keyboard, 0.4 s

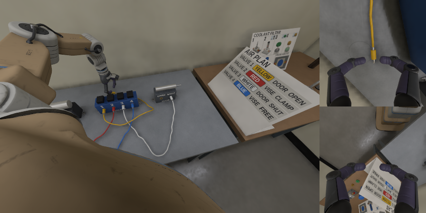R 442 238 85, 0 100 1, -86 0 51, 30, tips 0 -24 130, 0 23 130. L -326 534 524, 0 100 0, -16 0 -99, 30, tips 0 23 130, 0 -23 130. Base. Head 31 54. Camera 567, 0 81 58, 100 0 0

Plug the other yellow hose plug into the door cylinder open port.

L> f29 s2 q1 x1
